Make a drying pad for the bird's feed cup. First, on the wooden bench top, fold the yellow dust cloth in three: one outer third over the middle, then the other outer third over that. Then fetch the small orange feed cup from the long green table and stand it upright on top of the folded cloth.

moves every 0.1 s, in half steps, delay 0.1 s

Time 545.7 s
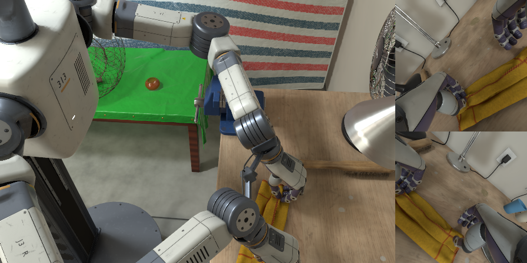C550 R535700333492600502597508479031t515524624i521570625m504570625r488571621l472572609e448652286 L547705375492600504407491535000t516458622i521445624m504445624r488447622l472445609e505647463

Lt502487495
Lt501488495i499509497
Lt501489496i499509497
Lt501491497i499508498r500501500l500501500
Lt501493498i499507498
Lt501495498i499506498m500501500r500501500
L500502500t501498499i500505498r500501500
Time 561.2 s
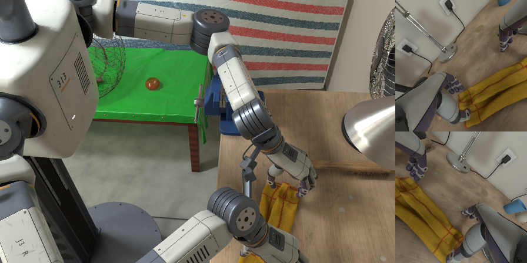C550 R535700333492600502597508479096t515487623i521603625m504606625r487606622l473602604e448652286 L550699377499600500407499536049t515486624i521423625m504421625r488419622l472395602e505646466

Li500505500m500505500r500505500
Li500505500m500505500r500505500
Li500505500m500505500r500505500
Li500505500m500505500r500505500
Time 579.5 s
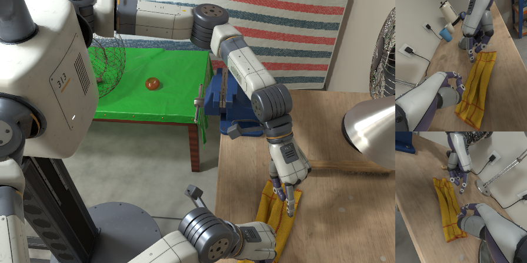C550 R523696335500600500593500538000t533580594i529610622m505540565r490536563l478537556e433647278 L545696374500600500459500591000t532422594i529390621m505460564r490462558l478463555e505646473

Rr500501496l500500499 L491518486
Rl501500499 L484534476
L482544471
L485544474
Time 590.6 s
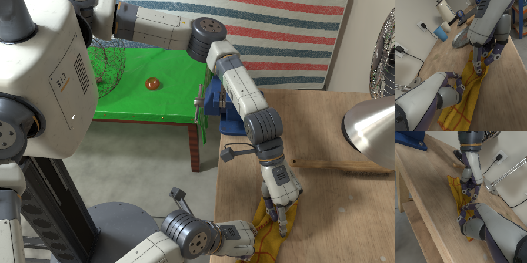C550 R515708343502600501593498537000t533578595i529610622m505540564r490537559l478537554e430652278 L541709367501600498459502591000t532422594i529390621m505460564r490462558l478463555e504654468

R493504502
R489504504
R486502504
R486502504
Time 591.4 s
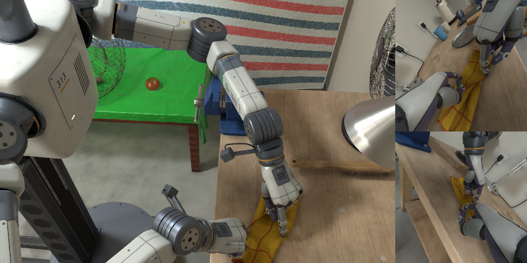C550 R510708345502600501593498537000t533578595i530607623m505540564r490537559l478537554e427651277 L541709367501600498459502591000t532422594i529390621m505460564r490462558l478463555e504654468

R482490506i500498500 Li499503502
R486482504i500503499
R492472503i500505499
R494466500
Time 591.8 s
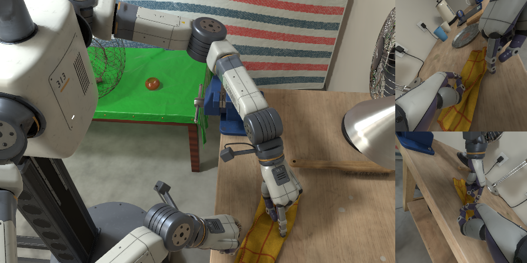C550 R506705346501600501593499538000t533578595i529607622m505540564r490537559l478537554e426650277 L541708368501600498459502591000t532422594i529390622m505460564r490462558l478463555e504654468

R499476502i499502499
R500490500 L502510501506500502500i500503501
hold
Li500503500
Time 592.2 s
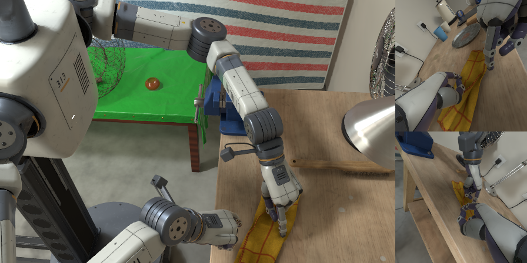C550 R506701346501600501593499538000t533578595i528610621m505540564r490537559l478537554e425648276 L541708368500600498459502591000t532422594i529390622m505460564r490462558l478463555e504653467

hold
L500510503
hold
R503502500
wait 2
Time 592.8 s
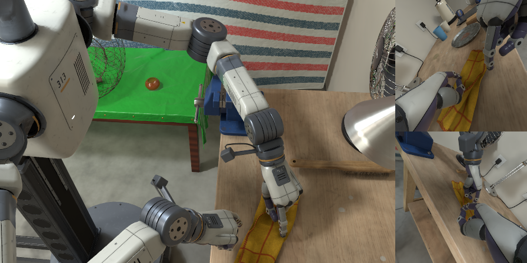C550 R506701346501600501593499538000t533578595i528610621m505540564r490537559l478537554e425648276 L541709368500600499459501591000t532422594i529390621m505460564r490462558l478463555e504653467

Li499504502
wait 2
R522500484 L496494502507490501500
R543496471 L489480501510480504500i500504502
R558494460 L482478503510474504500
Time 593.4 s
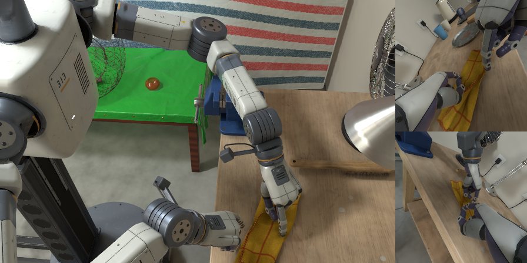C550 R510701343501600501593499538000t533578595i528610621m505540564r490537559l478537554e427648277 L540707368499600501454498589000t532422594i528393622m505460564r490462558l478463555e504652467

R558494460 L475488507506472502500i500499500
R556504463 L473496513504470501500i500497499
R552516471 L473498513504472501500
R537532482 L479502509503476503500
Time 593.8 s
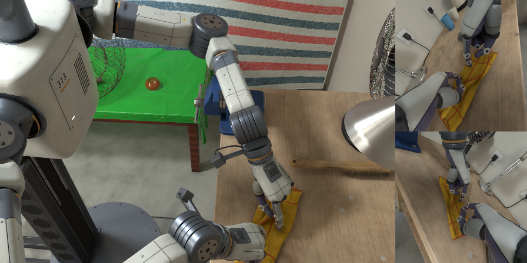C550 R520701337501600501593499538000t533578595i528610621m505540564r490537559l478537554e430649278 L536705370498600504439495579000t532422594i528391622m505460564r490462558l478463555e505651468

R522536490 L485504503502482501500
R508526497 L492504501502490501500
hold
hold
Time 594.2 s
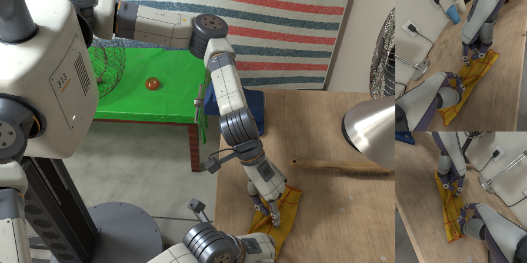C550 R524707335501600501593499538000t533578595i528610621m505540564r490537559l478537554e433651279 L533706370496600505431494572000t532422594i528391622m505460564r490462558l478463555e504651468

hold
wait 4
R499498502
hold
hold
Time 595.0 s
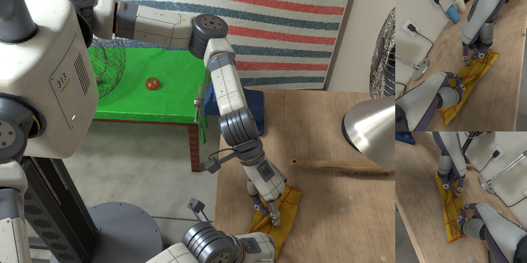C550 R524707335501600501593499538000t533578595i528610621m505540564r490537559l478537554e433652279 L533706370496600505431493572000t532422594i528391622m505460564r490462558l478463555e504651468

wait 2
R501504498
R501506498
R500508500
R502506501
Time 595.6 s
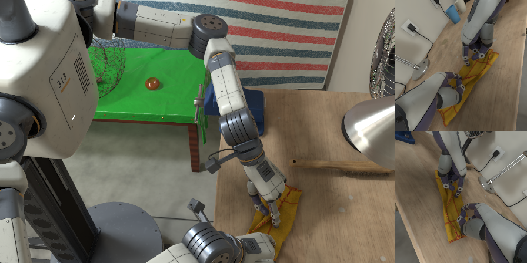C550 R524707335501600501593499538000t533578595i528610621m505540564r490537559l478537554e433652279 L533706370496600505431493572000t532422594i528391622m505460564r490462558l478463555e504651468

R502506501
R500506500
R500506500
hold
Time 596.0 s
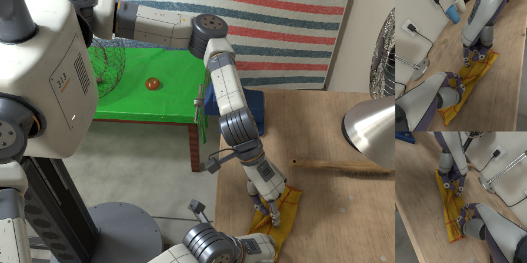C550 R524708335501600501593498538000t533578595i528610621m505540564r490537559l478537554e433652279 L533706370496600505431493572000t532422594i528391622m505460564r490462558l478463555e504651468

hold
Ri501499501 L489502504498490499500
R500506500 L475504510498480499500e499502510
L469504518497472500500
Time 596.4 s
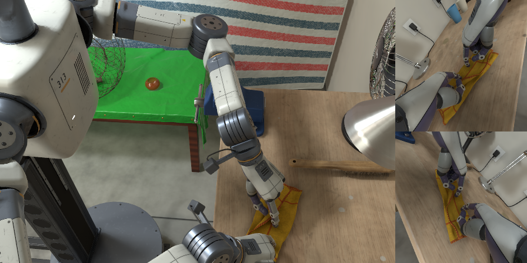C550 R524708335502600501593498538000t533578595i529611621m505540564r490537559l478537554e433652279 L530706371496600504426494567000t532422594i528391622m505460564r490462558l478463555e504652469

L470504522498468499500
L476504527500464500500
R500506500i500498500 L481502531500464500500
R500508500 L488500535502462501500
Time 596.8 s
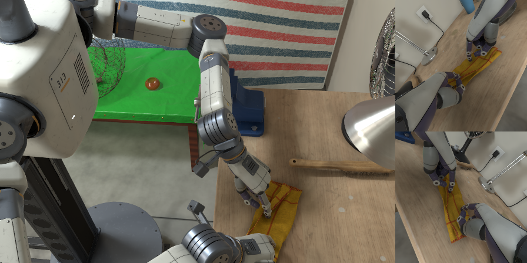C550 R524708335502600501593497538000t533578595i529611621m505540564r490537559l478537554e433652279 L525707376496600502412495548000t532422594i528391622m505460564r490462558l478463555e504654471

R500508500499500502500i500498500 L494502537502462501500
Ri500497501 L501502538502470501500e498504514
L504502538500480500500e499500523
L508500539e499494531
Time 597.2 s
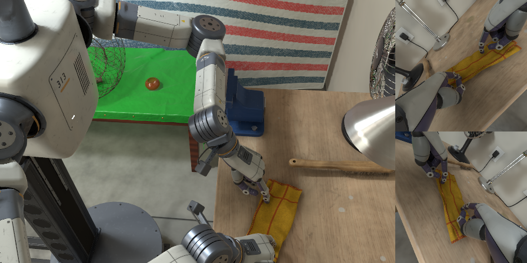C550 R524709335503600501593497537000t533578595i529611621m505540564r490537559l478537554e432652279 L525707384495600501404495529000t532422594i528391622m505460564r490462558l478463555e503655475

L507502538
Ri500497502 L503500537
L493500536
R498508499 L484496534
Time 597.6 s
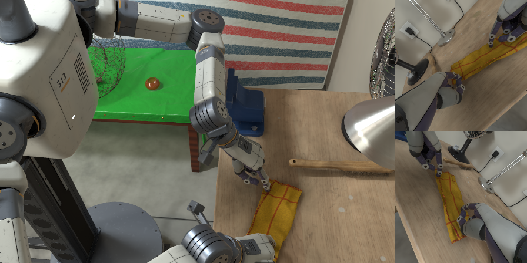C550 R524708335503600501593497537000t533578595i529610621m505540564r490537559l478537554e432652279 L525707392495600501404495528000t532422594i528391622m505460564r490462558l478463555e502655482

Ri500497501 L479492527
R500508500 L479484521
Ri500496501 L480476514
L481470510
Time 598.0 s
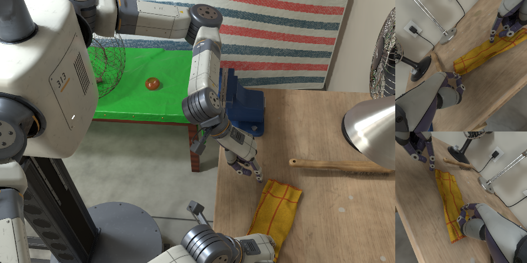C550 R524708335503600501593497537000t533578595i529610621m505540564r490537559l478537554e432652279 L520703396495600501404495528000t532422594i528391622m505460564r490462558l478463555e502654487

L482470506
L489480504
hold
hold
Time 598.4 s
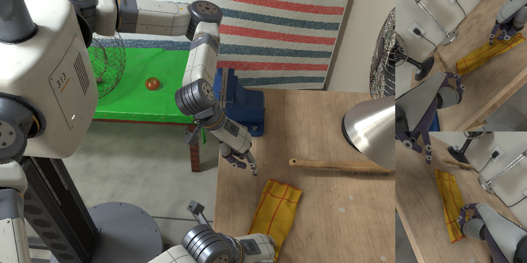C550 R524709335503600501593497537000t533578595i529610621m505540564r490537559l478537554e432652279 L518699397495600501404495528000t532422594i528391622m505460564r490462558l478463555e502652487

hold
hold
hold
L503502497
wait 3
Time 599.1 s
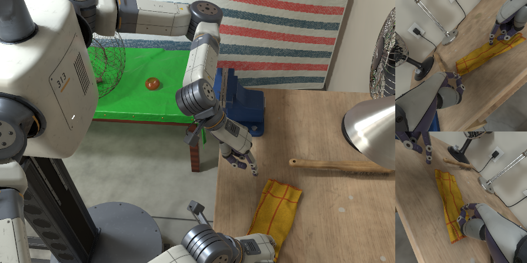C550 R524709335503600501593497537000t533578595i529610621m505540564r490537559l478537554e432652279 L518699397495600501404495528000t532422594i528391622m505460564r490462558l478463555e502652487

Lt500502503m500500501
Lt499515516i498501501m500501513r500501503l500500501
Ri499496502 Lt494544530i495502502m500490541r500501527l502505511
Lt489569527i494505503m499459556r498474557l500494540
Lt487564513i495503501m499436543r497440556l496460552
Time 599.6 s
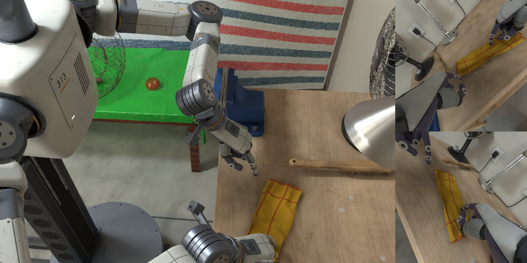C550 R524708335503600501593497537000t533578595i529610621m505540564r490537559l478537554e432652279 L518699397495600501404495528011t529451619i525391623m505458595r491466577l479467563e502652487

Lt488547499m499447518r498431530l493433533
Lt493525496i499500500l495442505
Lm500490499r500484498
Ri500497501 Lr500496499l499490495
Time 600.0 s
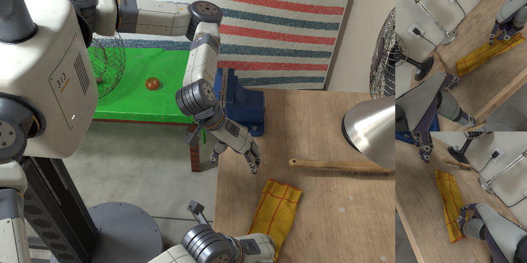C550 R524708335503600501593496538000t533578595i528610622m505540564r490537559l478537554e432652279 L518699397495600501404495528096t516508624i521394624m504398626r488397622l472406607e502652487

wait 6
Ri500497501
hold
hold
hold
hold
Ri500496500
hold
hold
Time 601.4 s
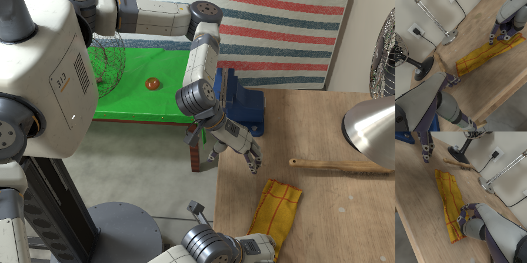C550 R524709335503600501593497538000t533578595i529610621m505540564r490537559l478537554e432652279 L518699397495600501404495528096t516512623i521394624m504394625r488394621l472397603e502652487

Ri500496502
R495498490499504504500 L503490503e503486503
R488476474499514504500 L512462510500498500500
R483454456499524504500 L524432518500496497500
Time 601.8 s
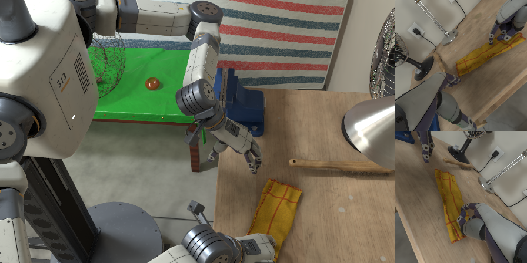C550 R524708335502600501593497537000t533578595i529610621m505540564r490537559l478537554e432652279 L518699397495600501404495528096t516512623i521394624m504394625r488394621l472397603e502652487

R478438443497532503500i500500501 L532404525500496497500
R473436437497536503500i500503499 L536388531500496497500
R473436434497536503500 L540378537498496496500e502432528
R474438435499534502500i500502499 L540384548498492496500e497430537
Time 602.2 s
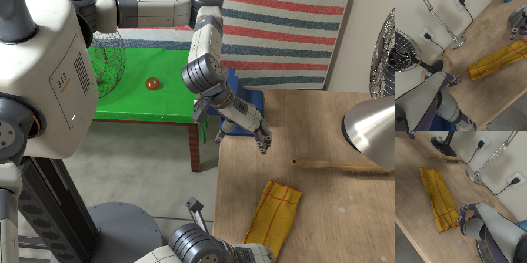C550 R519696323500600500599500514000t533578595i529608622m505540564r490537559l478537554e423644275 L525679403497600501403497525096t516512623i521394624m504394625r488393621l472397603e503639493

R474440438500534503500 L539394571500488497500e488444550
R478444446500532503500 L533420600500482497500e474460573
R481456457499526502500 L523454623501476498500
R488468471499516502500 L515480635500472500500
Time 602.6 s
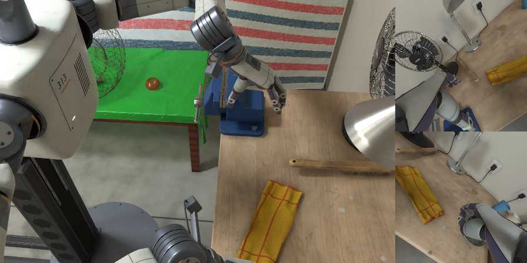C550 R515686312499600500600501494000t533578595i529610621m505540564r490537559l478537554e418640273 L531661415499600500402499517096t516512623i521394624m504394625r488393621l472397603e501631501

R495486485499508502500 L513494638500472500500
R500496494 L511498640500472500500
L510500638502472501500
L511498640502472501500e423494586
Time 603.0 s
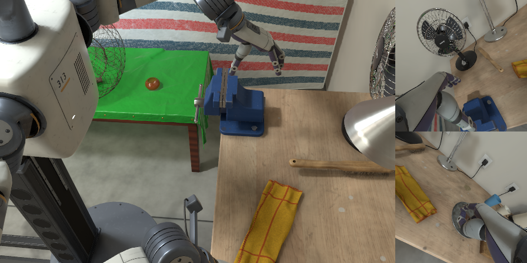C550 R513682308499600500599501486000t533578595i529610621m505540564r490537559l478537554e416638273 L534658446500600500400500496096t516512623i521394624m504394625r488393621l472397603e485632525

L510498638502472501500e419492578
L510498638501472498500e417494568
L506502637501472498500
L497508638500470500500
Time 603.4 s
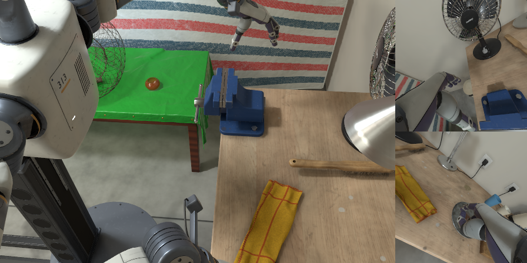C550 R513682308499600499599501486000t533578595i529610621m505540564r490537559l478537554e416638273 L536658471500600500402500479096t516512623i521394624m504394625r488393621l472397603e473630537

L486516639502466501500
L474524634502462501500
L464534630501458498500
L456538624501458498500
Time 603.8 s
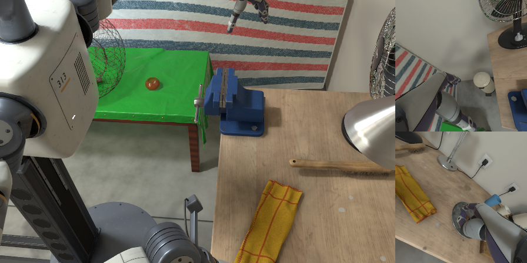C550 R513682308499600499599501486000t533578595i529610621m505540564r490537559l478537554e416638273 L534661498499600500410499457096t516512623i521394624m504394625r488393621l472397603e455630547

L452542623500458500500
L451542624502458501500
L451542627502458501500
L451544624500458500500e426488510
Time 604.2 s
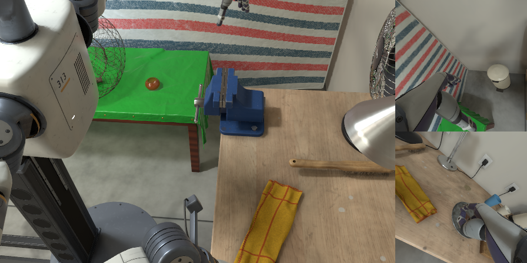C550 R513682308499600499599501486000t533578595i529610621m505540564r490537559l478537554e416638273 L523670527500600500429500430096t516512623i521394624m504394625r488393621l472397603e432627553

L449546620500458500500
L446552614501460498500
L441566602503464500500
L433580587502470501500
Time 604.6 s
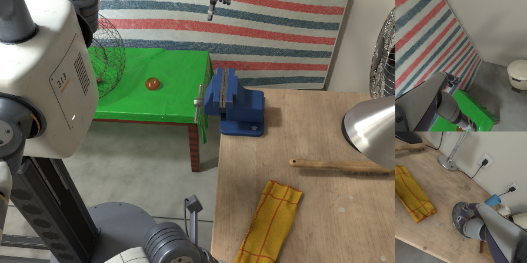C550 R513682308499600499599501486000t533578595i529610621m505540564r490537559l478537554e416638273 L514678548500600500448500414096t516512623i521394624m504394625r488393621l472397603e422625553

L425592568500476500500
L422600557500480500500
L423604549500482500500e471490496
L421604548500482500500e481498497
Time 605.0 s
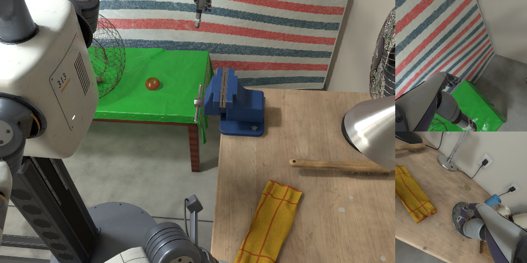C550 R513682308499600499599501486000t533578595i529610621m505540564r490537559l478537554e416638273 L497699564499600500466500406096t516512623i521394624m504394625r488393621l472397603e411621552

L423604547501482498500e489502498
L421604548503482500500
L421606548502482501500
L421604548500480500500
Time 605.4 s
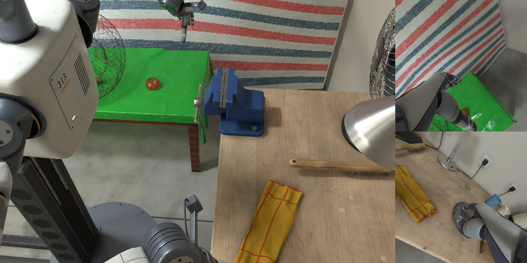C550 R513682308499600499599501486000t533578595i529610621m505540564r490537559l478537554e416638273 L482720573500600500478500402096t516512623i521394624m504394625r488393621l472397603e411621552

L423606547500480500500
L423604547500482500500
L423602547500482500500
L423600547500482500500e579534500
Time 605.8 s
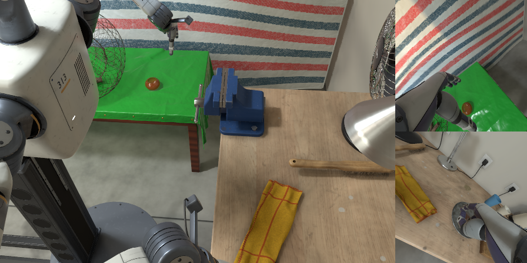C550 R513682308499600499599501486000t533578595i529610621m505540564r490537559l478537554e416638273 L468739582500600500490500401096t516512623i521394624m504394625r488393621l472397603e416624553

L421604548502482501500e598546497
L428596543502484501500
L444578534500486500500
L456558526501488498500e537556487
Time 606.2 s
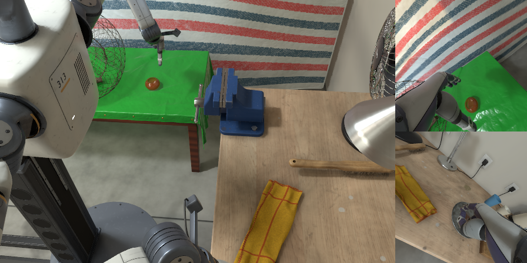C550 R513682308499600499599501486000t533578595i529610621m505540564r490537559l478537554e416638273 L452759591499600500501500400096t516512623i521394624m504394625r488393621l472397603e433633553

L462550523503490500500e516554490
L460548521502490501500e499554492
L463548521500492500500e491556492
L469536518500494500500e487542494
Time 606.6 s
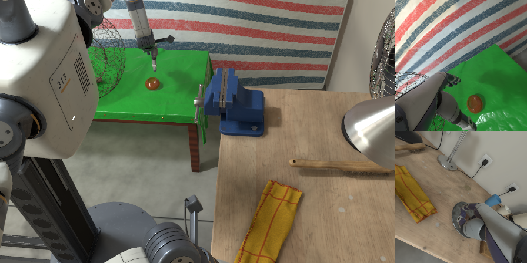C550 R513682308499600499599501486000t533578595i529610621m505540564r490537559l478537554e416638273 L444770596500600500509500400096t516512623i521394624m504394625r488393621l472397603e438644551

L482520508502496501500
hold
hold
hold
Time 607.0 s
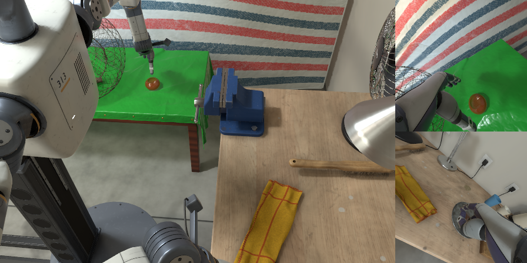C550 R513682308499600499599501486000t533578595i529610621m505540564r490537559l478537554e416638273 L440775598500600500512500401096t516512623i521394624m504394625r488393621l472397603e437650550

hold
hold
L499500502
L499498502
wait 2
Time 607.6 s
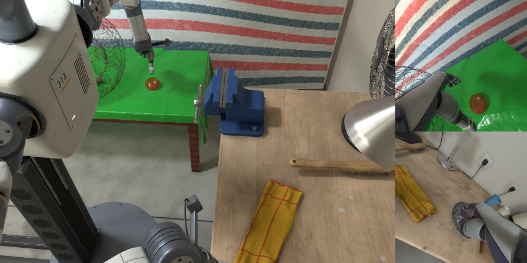C550 R513682308499600499599501486000t533578595i529610621m505540564r490537559l478537554e416638273 L440775598500600500512500401096t516512623i521394624m504394625r488393621l472397603e437649550

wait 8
R500506500e500506500 L500506500e500506500
R500520500e500520500 L500520500e500520500
R500536500e500534500 L500538500e500536500
R500546500e500546500 L500546500e499546502
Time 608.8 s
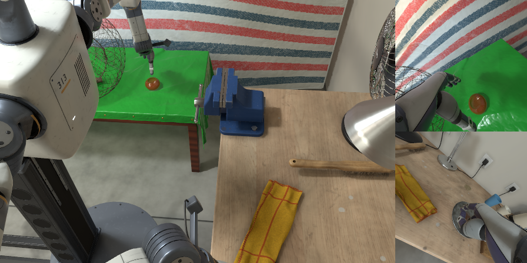C550 R513685308499600499599501486000t533578595i529610621m505540564r490537559l478537554e416641273 L440778598500600500512500401096t516512623i521394624m504394625r488393621l472397603e437653550

R500542500e500544500 L500542500e499542502
R500530500e500532500 L500530500e499530502
hold
hold
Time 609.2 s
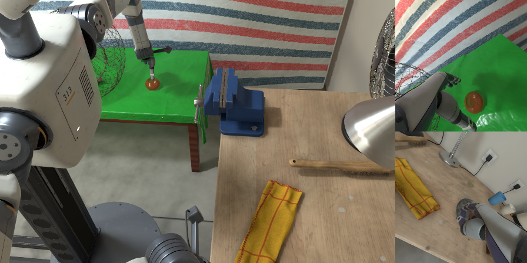C550 R513692308498600499599501486000t533578595i529610621m505540564r490537559l478537554e416647273 L440785598500600500512500401096t516512623i521394624m504394625r488393621l472397603e437659550

hold
hold
hold
hold
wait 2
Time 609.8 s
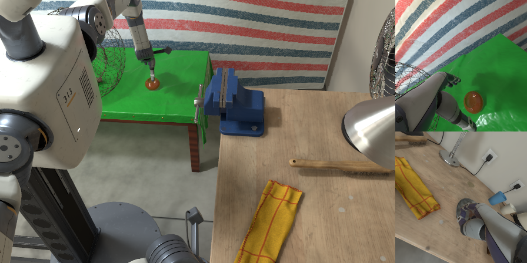C550 R513692308499600499599501486000t533578595i529610621m505540564r490537559l478537554e416648273 L440785598500600500512500401096t516512623i521394624m504394625r488393621l472397603e437660550

L500500500
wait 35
L495528509
L490558518498500499500e491570479
L491580513e482594469
L492580509e477596462
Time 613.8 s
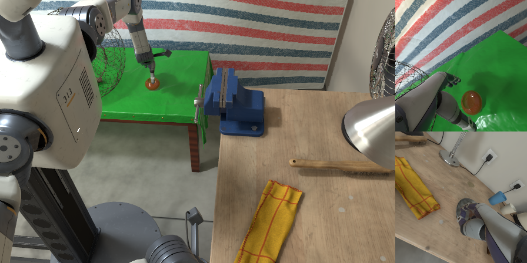C550 R513692308499600499599501486000t533578595i529610621m505540564r490537559l478537554e416647273 L439794601500600499512499401096t516512623i521394624m504394625r488393621l472397603e435671547

L499568502e483586462
L499548502e488564465
L500526500
hold
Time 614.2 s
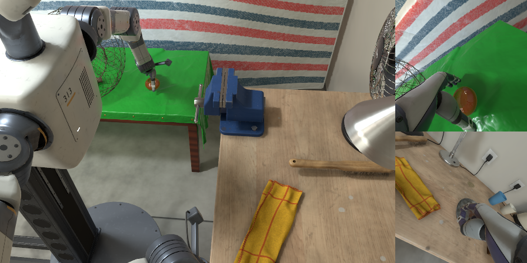C550 R513692308499600499599501486000t533578595i529610621m505540564r490537559l478537554e416647273 L438805601500600499512499401096t516512623i521394624m504394625r488393621l472397603e433683541

hold
hold
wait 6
Lt499498501i500502501m500501500r500502500l500501501
Lt499484501i500515501m500512500r500512500l500510505
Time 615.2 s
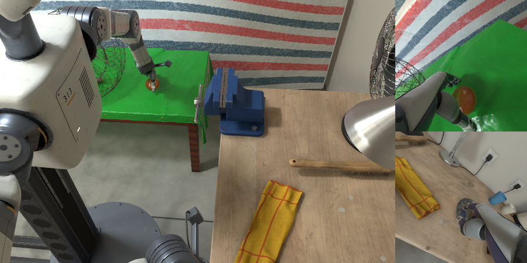C550 R513692308499600499599501486000t533578595i529610621m505540564r490537559l478537554e416647273 L438805601500600500512500401096t516512623i521394624m504394625r488394621l472397603e432684540

Lt500487501i500514501m500512500r500512500
Lt500489500i500511499m500512500r500512500l501509504
Lt500495500i500510499m500512500r500512500l501511502
Li500512500m500512500r500512500l500512501
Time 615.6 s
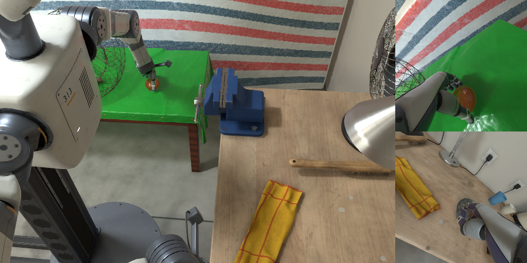C550 R513692308499600499599501486000t533578595i529610621m505540564r490537559l478537554e416647273 L438805601500600500512500401070t515496626i521412625m504410625r488411622l473411609e432684540

Lt500500499m500512500r500512500l500512500
Lt500506500i500498500m500512500r500512500l500511500
Lt500494501i500501500m500499500r500503500l500499500
Lt500482501i500505500l500496500
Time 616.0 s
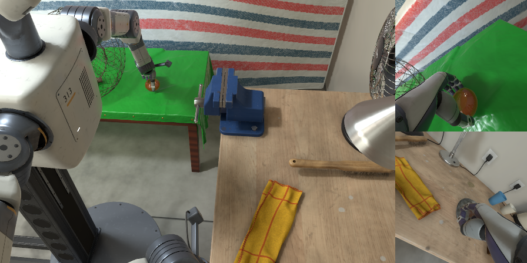C550 R513692308499600499599501486000t533578595i529610621m505540564r490537559l478537554e416647273 L438805601500600500512500401069t515503624i521416625m504420626r488424622l472424609e432684540

Lt501474499i500510499m500498499
Lt501480499m500504499
Lt501484499i499511499m500507499r500503500
hold
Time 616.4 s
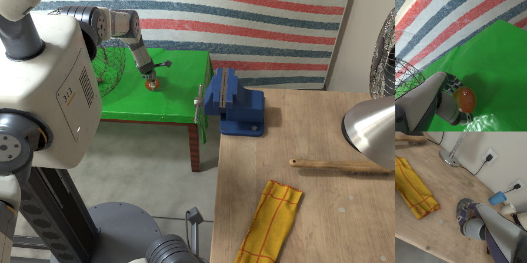C550 R513692308499600499599501486000t533578595i529610621m505540564r490537559l478537554e416647273 L438805601500600500512500401065t515495625i522416625m504415625r488421622l472420609e432684540

hold
Lt500483500m500505499r500501500
R500494500 L500494500
R500480500e500486500 L500480500e499480502
R500464500e500466500 L500462503e500464500
